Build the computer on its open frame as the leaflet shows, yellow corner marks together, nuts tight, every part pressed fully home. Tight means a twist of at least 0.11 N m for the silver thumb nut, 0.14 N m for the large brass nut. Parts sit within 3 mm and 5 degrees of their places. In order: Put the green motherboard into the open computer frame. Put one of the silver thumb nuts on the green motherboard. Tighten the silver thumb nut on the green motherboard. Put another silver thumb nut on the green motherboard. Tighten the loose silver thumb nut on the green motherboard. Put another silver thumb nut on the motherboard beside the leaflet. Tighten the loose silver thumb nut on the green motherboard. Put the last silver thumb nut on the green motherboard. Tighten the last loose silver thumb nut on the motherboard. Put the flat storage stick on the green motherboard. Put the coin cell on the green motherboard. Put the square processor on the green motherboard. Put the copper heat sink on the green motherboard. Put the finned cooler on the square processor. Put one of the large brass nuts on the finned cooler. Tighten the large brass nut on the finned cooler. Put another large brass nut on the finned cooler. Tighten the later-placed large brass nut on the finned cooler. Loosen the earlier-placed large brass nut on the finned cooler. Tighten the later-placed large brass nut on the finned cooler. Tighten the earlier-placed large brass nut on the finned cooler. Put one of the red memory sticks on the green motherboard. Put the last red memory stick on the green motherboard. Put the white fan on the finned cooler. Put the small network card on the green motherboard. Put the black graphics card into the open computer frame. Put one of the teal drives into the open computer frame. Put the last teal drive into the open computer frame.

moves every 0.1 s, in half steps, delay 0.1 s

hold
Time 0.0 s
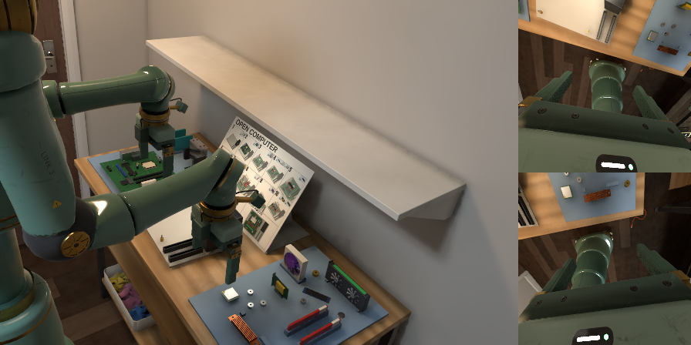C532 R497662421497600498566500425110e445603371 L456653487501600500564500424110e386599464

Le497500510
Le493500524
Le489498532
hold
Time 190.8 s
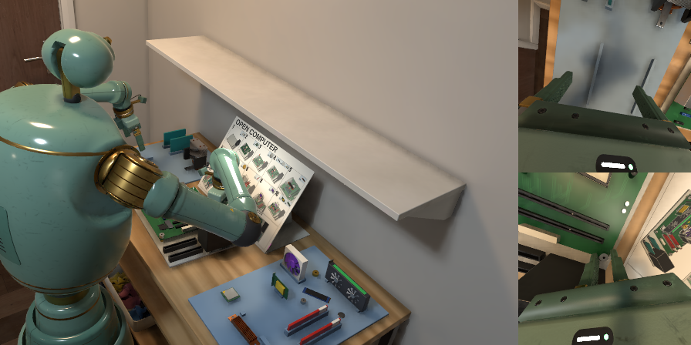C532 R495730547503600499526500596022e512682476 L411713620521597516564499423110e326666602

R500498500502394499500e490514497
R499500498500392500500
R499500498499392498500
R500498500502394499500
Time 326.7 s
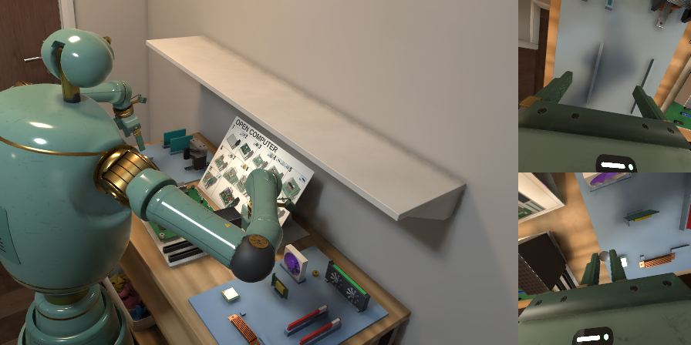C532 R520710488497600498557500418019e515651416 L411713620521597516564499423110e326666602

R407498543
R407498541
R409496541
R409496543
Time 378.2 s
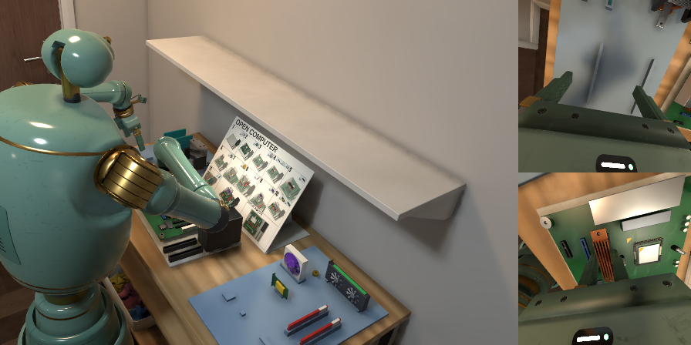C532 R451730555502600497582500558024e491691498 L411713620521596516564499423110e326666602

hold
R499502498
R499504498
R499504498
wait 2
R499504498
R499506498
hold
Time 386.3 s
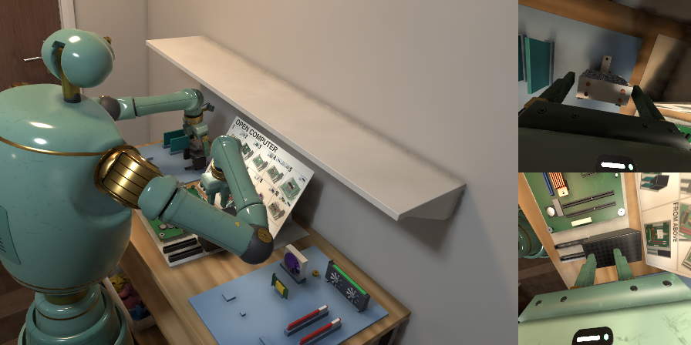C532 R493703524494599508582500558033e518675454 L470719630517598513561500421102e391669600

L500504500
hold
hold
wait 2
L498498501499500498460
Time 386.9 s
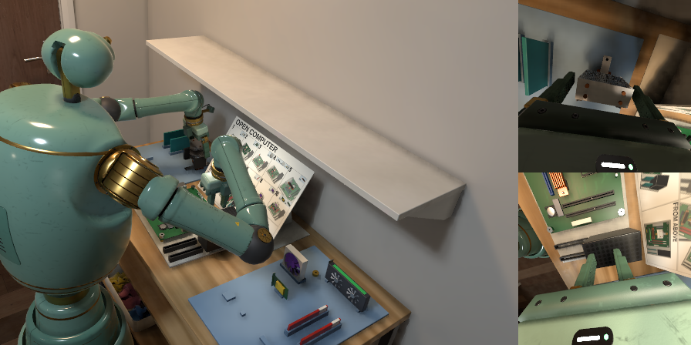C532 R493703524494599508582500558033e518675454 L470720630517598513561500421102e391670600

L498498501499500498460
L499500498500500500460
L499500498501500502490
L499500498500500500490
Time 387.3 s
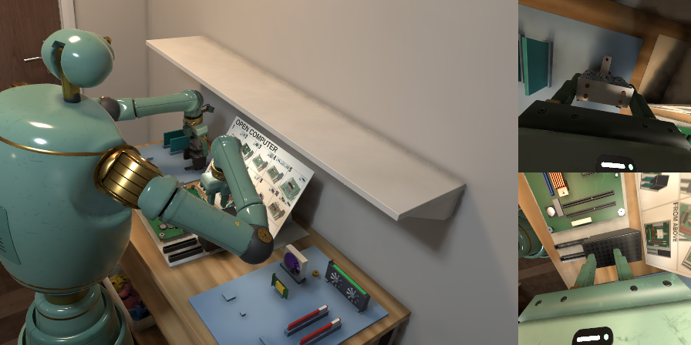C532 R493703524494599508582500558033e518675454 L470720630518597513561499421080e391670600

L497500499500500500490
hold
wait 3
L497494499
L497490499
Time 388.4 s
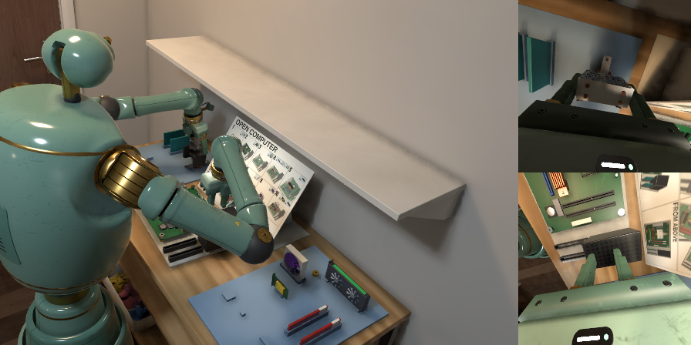C532 R493703524494599508582500558033e518675454 L469717630518598513561500421080e390669601

L496472495
L496472495
L497478497
L497486499
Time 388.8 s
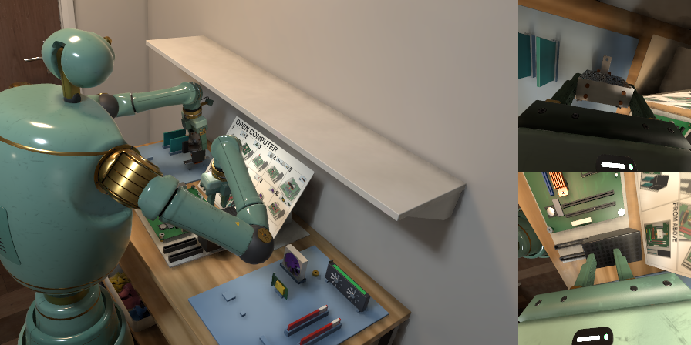C532 R493703524494599508582500558033e518675454 L469711629518597513561500421080e389667602

L497492499
hold
hold
hold
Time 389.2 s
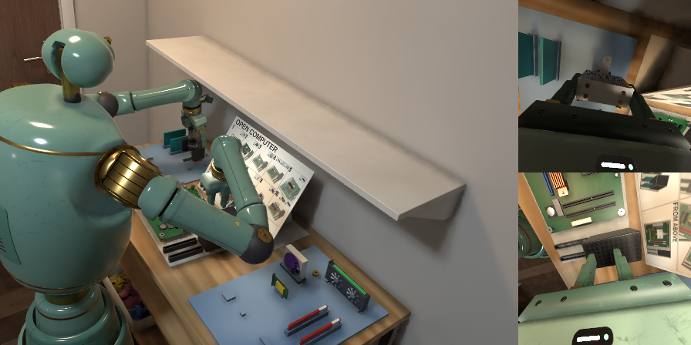C532 R493703524494599508582500558033e518675454 L468710629518598513561500421080e389667602

hold
L494490490
L488484481
L480478471
L474472463
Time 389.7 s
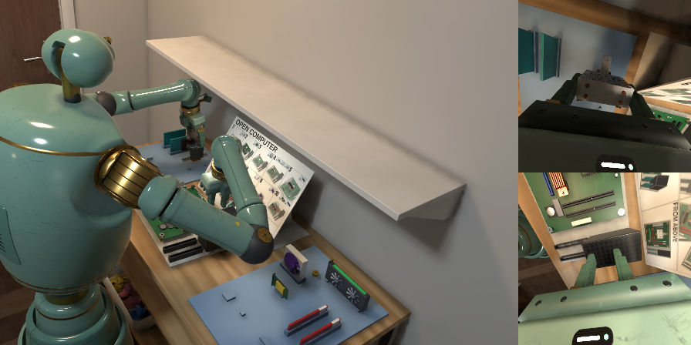C532 R493703524494599508582500558033e518675454 L467708627518597513561500421080e387667603

L473468459
L472468457
L480476445498504501500
L490484433498506501500
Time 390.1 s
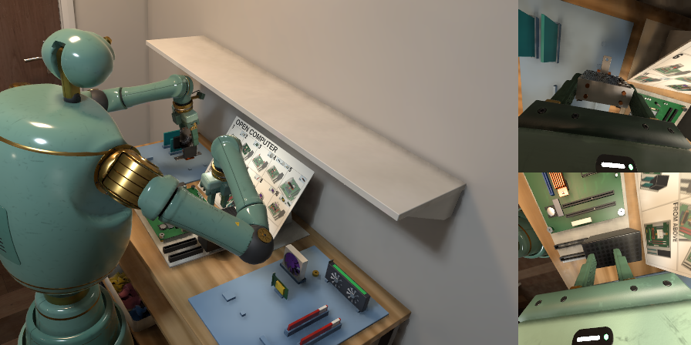C532 R493703524494599508582500558033e518675454 L461702618518597514561500421080e380666606

L495488427500506500500
L495492427500506500500
L495492427498506501500
L496492426498506501500
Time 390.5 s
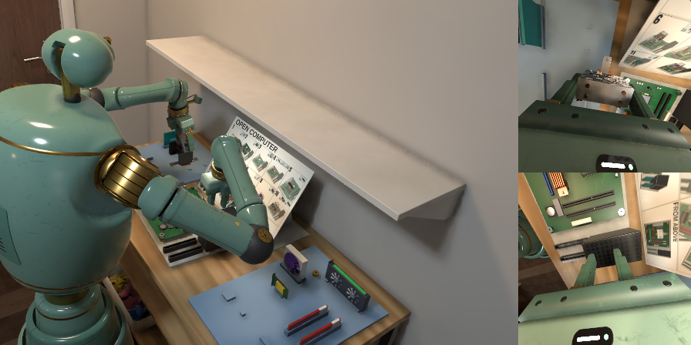C532 R493703524494599508582500558033e518675454 L460700602519597513557500418080e379666606

L506496424
L517498424500502500500e536502488
L522500427
L523500428
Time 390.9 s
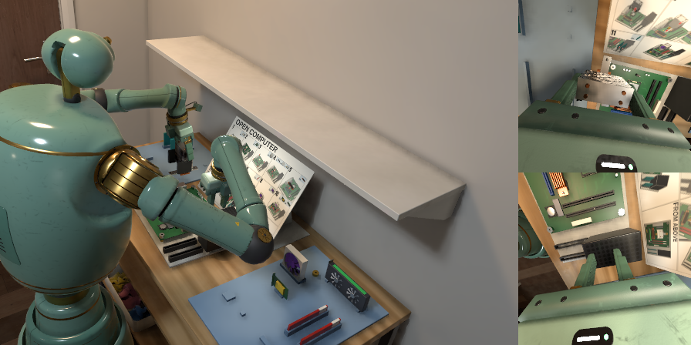C532 R493703524494599508582500558033e518675454 L462700586519597512556500417080e383665605

L523498428
L522498427
L522498425
L521502429e545500471
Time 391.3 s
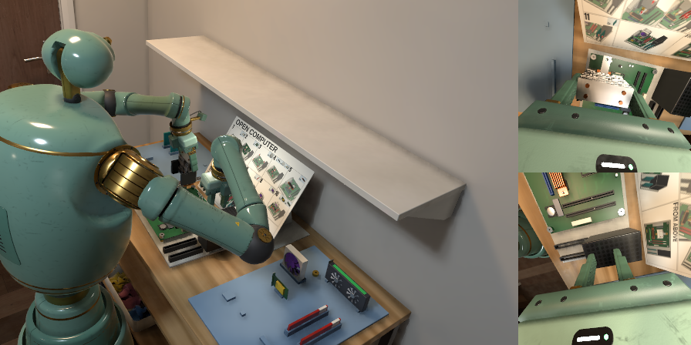C532 R493703524494600508582500558033e518675454 L467700570519597512556500417080e393663601

L518522448
L513538467
L507528484
L500508496
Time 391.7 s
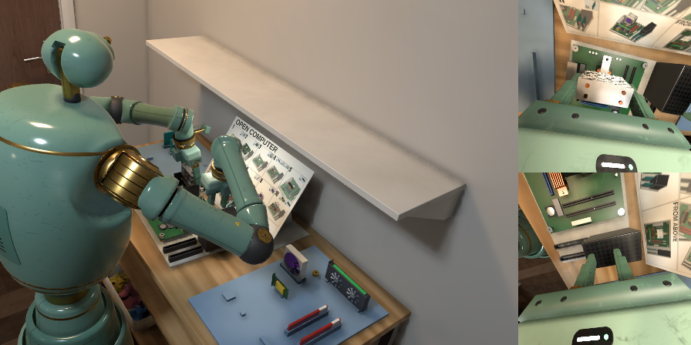C532 R493703524494599508582500558033e518675454 L471706560519598512555500417080e400666596

hold
hold
hold
L500500500
L498502501
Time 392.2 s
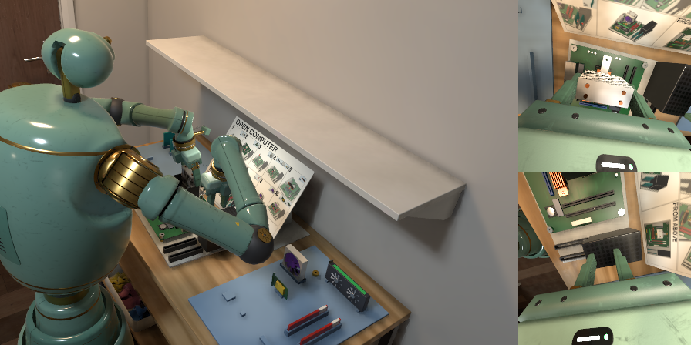C532 R493703524494599508582500558033e518675454 L471706560519597512555499417080e400667595

L498504501
L498504501
L498504501
L498502501
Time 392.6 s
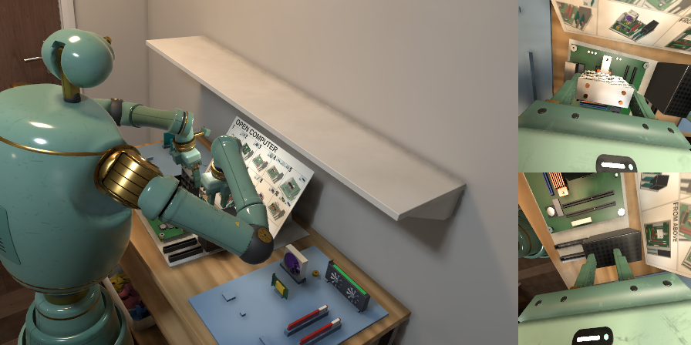C532 R493703524494599508582500558033e518675454 L471708560519597512555499417080e400668595

L498500501
hold
hold
L499498498
L499500498
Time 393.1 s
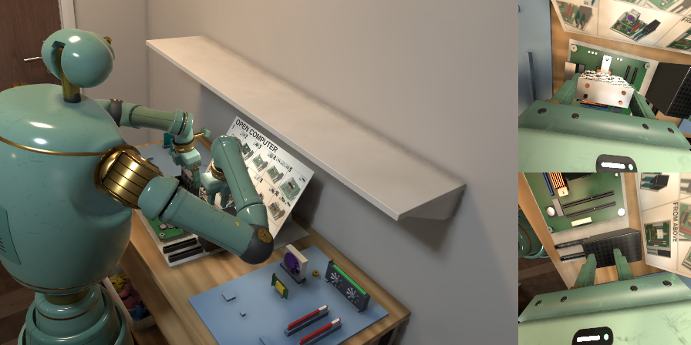C532 R493703524494599508582500558033e518675454 L471708561519597512555499417080e399669595

hold
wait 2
L497498499
L497502499
L498504501
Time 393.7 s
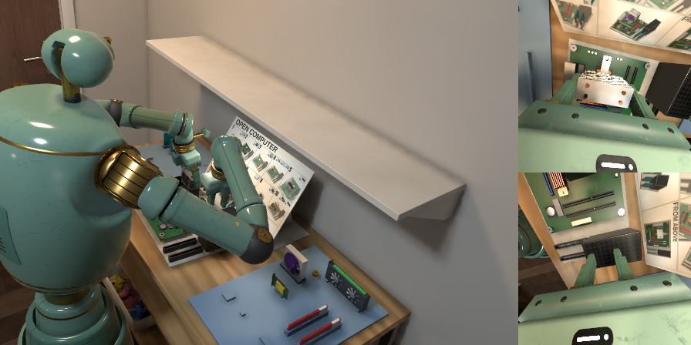C532 R493703524494599508582500558033e518675454 L471709560519597512555499417080e399669595

L500504500
L500502500
L499502498
hold
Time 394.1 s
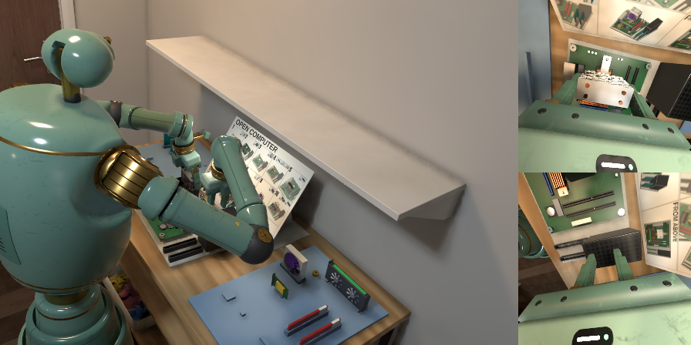C532 R493703524494599508582500558033e518675454 L471710561519597512555499417080e399670595

hold
hold
L498502501
L498504501
L500506500
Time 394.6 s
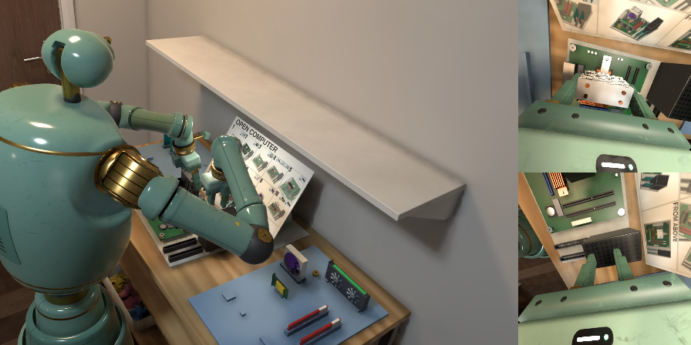C532 R493703524494599508582500558033e518675454 L471711561519597512555499417080e399670595

L500504500
L499504498
L497504499
hold
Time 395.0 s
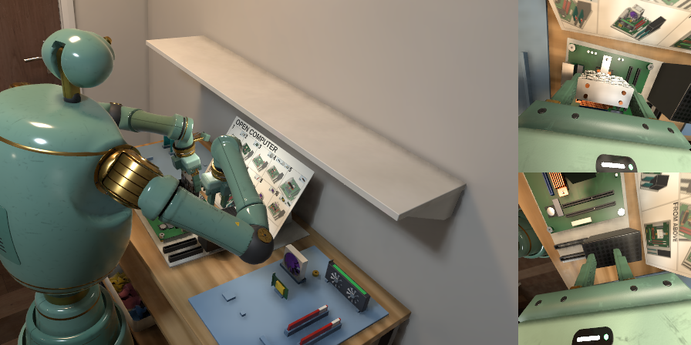C532 R493703524494599508582500558033e518675454 L471713561519597512555499417080e398672594

hold
hold
L500502500
L500504500
hold
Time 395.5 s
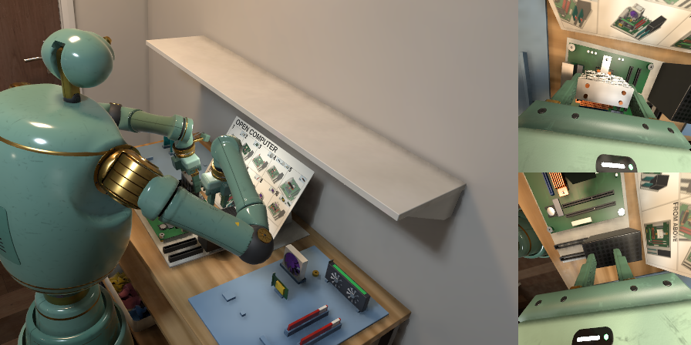C532 R493703524494599508582500558033e518675454 L471713561519597512555499417080e398672594

L500506500
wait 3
L501506497
L501504497
hold
hold
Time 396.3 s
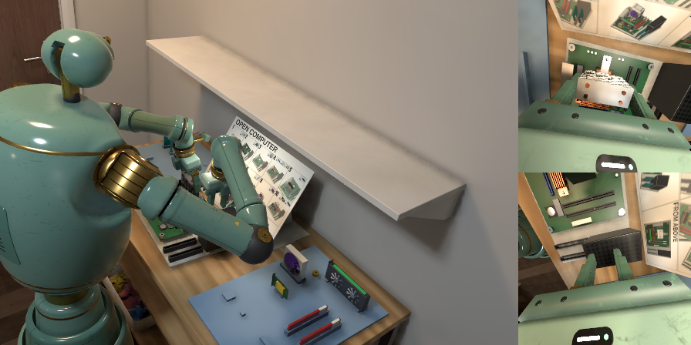C532 R493703524494599508582500558033e518675454 L471713561519597512555500417080e399672594

hold
L501506497
L501508497
L499510498
hold
L499512498
L499514498
hold
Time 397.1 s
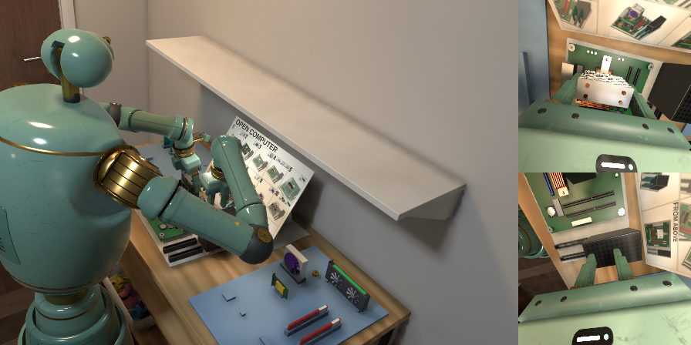C532 R493703524494599508582500558033e518675454 L471713561519597512555500417080e399672594

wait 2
L499512498
L499508498
L499506498e500510496
L500502500
hold
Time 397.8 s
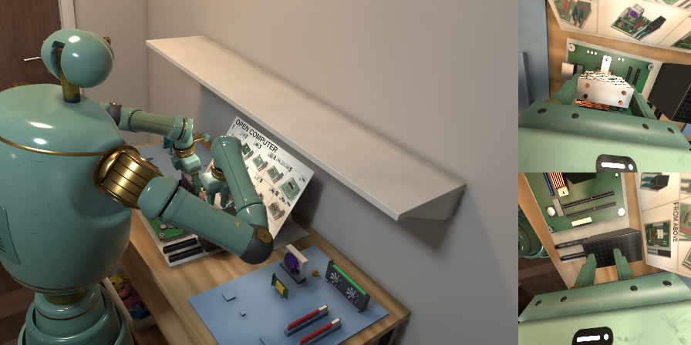C532 R493703524494599508582500558033e518675454 L471713561519597512555499417080e398672594

hold
L499504498500500500523
hold
hold
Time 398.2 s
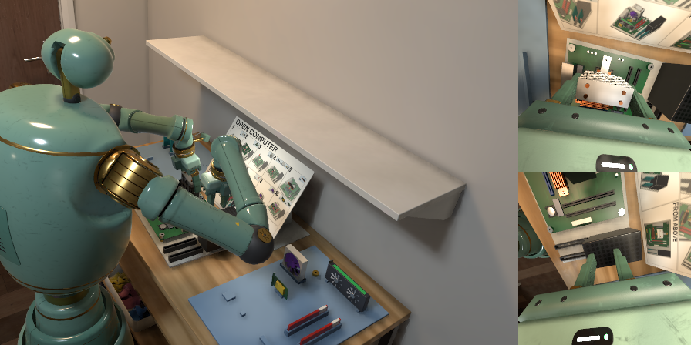C532 R493703524494599508582500558033e518675454 L471713561519597512555499417087e398673594

hold
hold
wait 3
L497480499
L495462498
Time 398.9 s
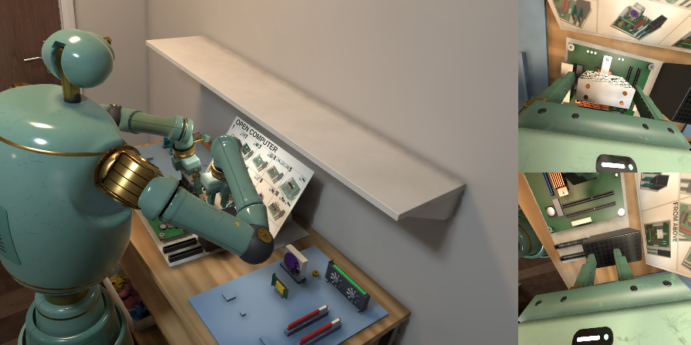C532 R493703524494599508582500558033e518675454 L471713561519597512555499417103e398673594

L495456498
L495456498
L494456496
L495460493
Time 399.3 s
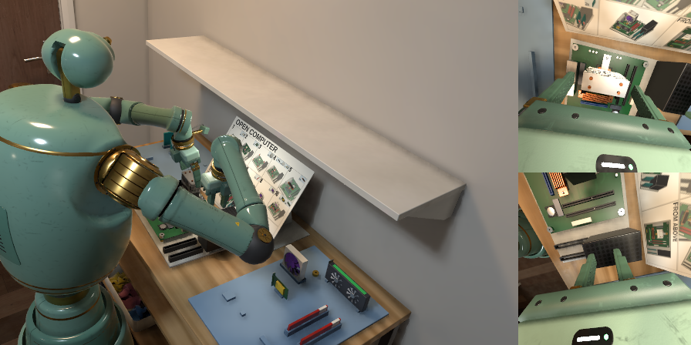C532 R493703524494599508582500558033e518675454 L470704560519597512555499417103e400666596

L496476495
hold
L498498501
Le501506497
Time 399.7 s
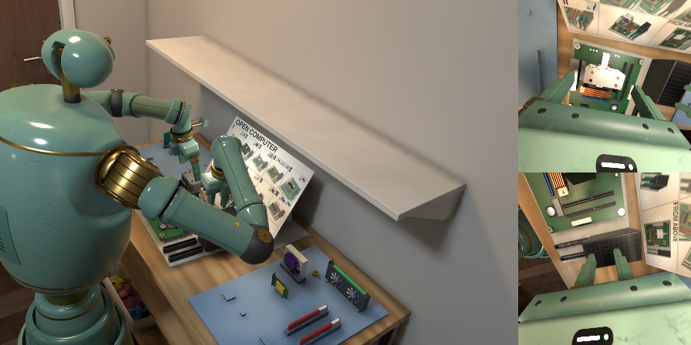C532 R493703524494599508582500558033e518675454 L469699559519597512555499417103e401661598

hold
hold
R510500487499500498500 L490498508
R522502470497498497500 L478498520
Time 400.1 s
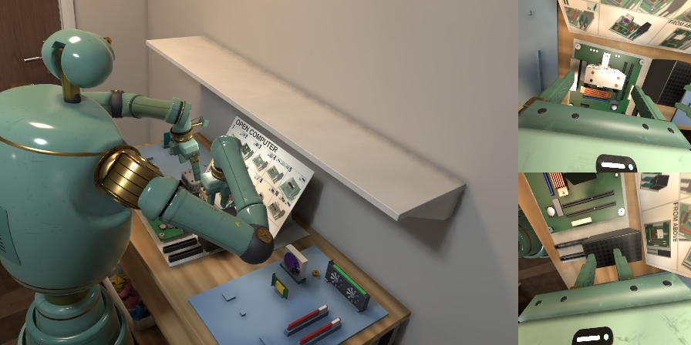C532 R493703524494599508582500558033e518675454 L469699559519597512555499417103e401661597

R534504450493496494500 L462496534
R543504435491494493500 L449494546
R545502430489494494500e498478436 L445494552e435502532
R543504429488494492500 L444494555
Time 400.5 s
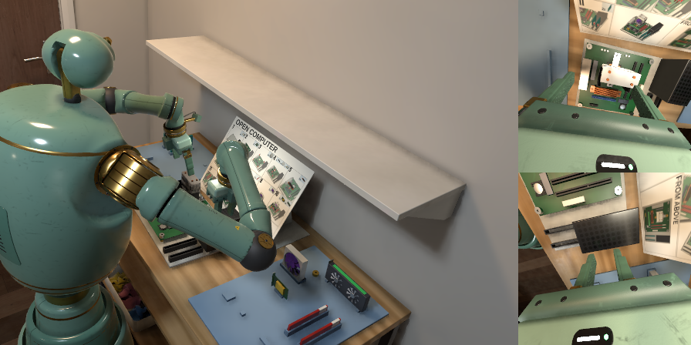C532 R500704514498600504580499560033e519672444 L462698567519597512555499417103e392661603

R545504428488494492500 L444496555
R545504428488494492500 L444500555501500502494e430506519
R545504428488494492500 L446504558501498502500
R546504426488494492500 L448508564501498502493
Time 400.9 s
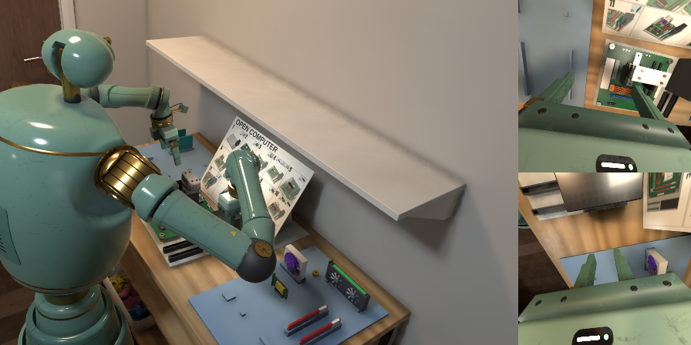C532 R510705499503600496577500564033e518665429 L450697578519597512555499417096e376662608

R539508420488496492500e480448433 L449514566500498500500e427516505
R532512414488496492500 L448516564500496500494
R530514413490496491500 L449514561
R529512415490496491500 L451512560501498502493
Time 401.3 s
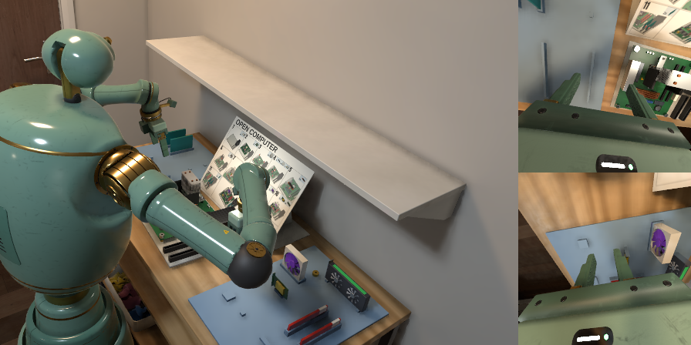C532 R519707482510599487575501566033e513653414 L438700593519597512557499418083e360665610

R530512419490494491500 L449512561e439508492
R532512418490496491500 L449512566500496500493
R532514414490498491500 L450512565
R531516415490498491500 L452512562500498500494
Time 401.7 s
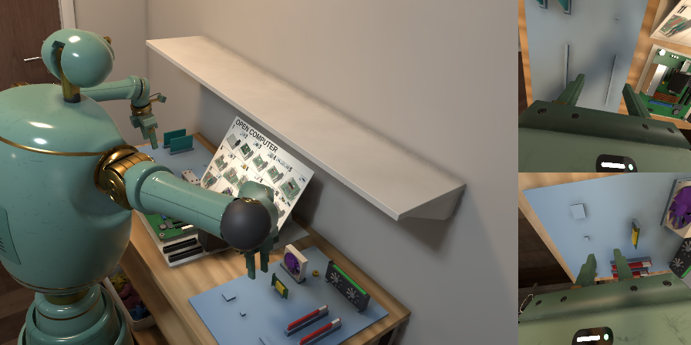C532 R526710463517597480572501569033e509622409 L427703606518598512558499419069e345666608

R531516416492496490500 L452512562501498502500
R533514416490496491500e476470488 L451514560501496502496
R532514414490496491500 L459510549
R529516417490498491500 L472506533
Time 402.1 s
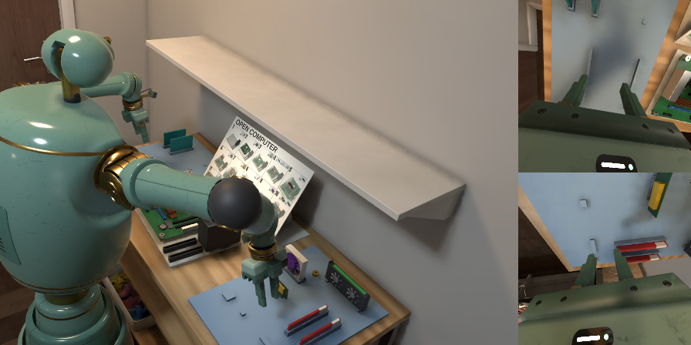C532 R534714445524594474570501571033e503612407 L416706620518598512560499420059e335665606

R522524431491498493500 L485502517
R513532445491500493500
R508538450491500493500
R509538453493500492500
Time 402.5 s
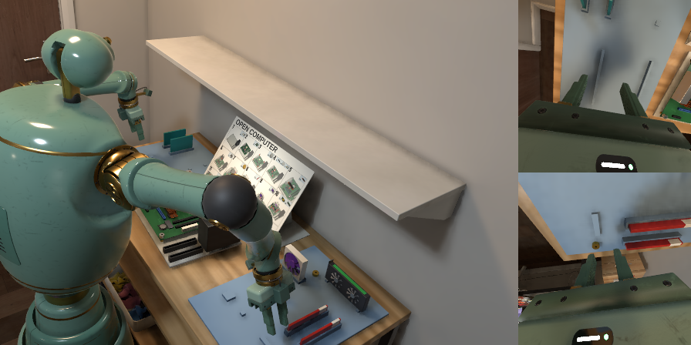C532 R539719429530590468570502572033e502612406 L412707625517598512560499420059e331664605

R509528462494500491500
R507516474496500495500
R501508487
R499502496497500499500
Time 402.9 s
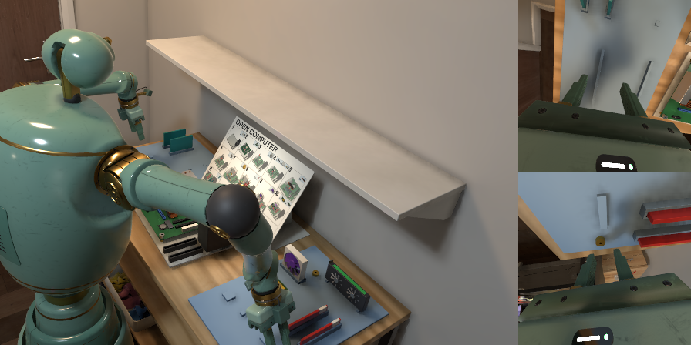C532 R541726421534587465569502572033e503615406 L412707625517598512560499420059e331664605

hold
hold
hold
R500502500
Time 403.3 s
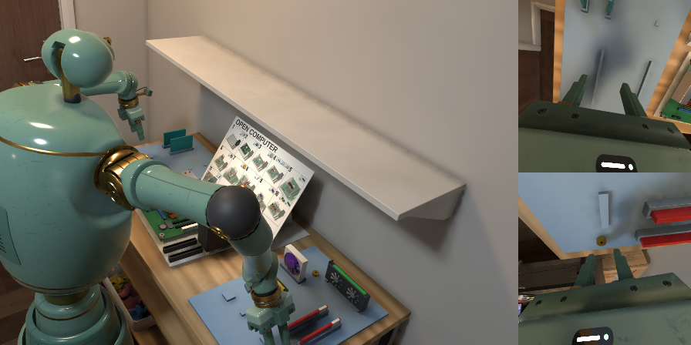C532 R541726421535586464569503572033e504616406 L412707625517598512560499420059e331664605

R499506498502500499503
R499510496
R497514497500500500495
R496516500
